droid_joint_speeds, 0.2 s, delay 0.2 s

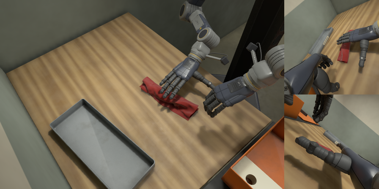R joints 17 21 -71 96 -25 -60 53, 506 41 825, 39 8 -92, 90 19 40, 96, tips 123 19 41, 26 143 96, 4 154 102, -18 145 97, -40 125 83. L joints 63 58 -74 106 60 -75 3, 491 211 921, 0 0 -100, -87 50 0, 62, tips 15 -9 124, 21 -85 126, 4 -85 125, -13 -86 121, -28 -88 109. Torso joints 553. Base. Camera 927 405 1574, -32 -49 -81, -80 60 -5

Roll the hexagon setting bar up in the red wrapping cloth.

[-0.24, 0.26, 0.16, -0.49, 0.09, 0.26, 0.20, 0.00, 0.000, 0.000, 0.000, 0.000, 0.000, 0.000, 0.000, 0.000, 0.000, 0.000, 0.000, 0.000, -0.002, 0.005, -0.005, 0.00, 0.00, 0.00, 0.01, 0.00, 0.00, 0.00, 0.36, 0.000, 0.000, 0.000, 0.000, 0.000, 0.000, 0.000, 0.000, 0.000, 0.000, 0.000, 0.000, 0.000, 0.000, 0.000, 0.000, 0.000, 0.000, 0.00]
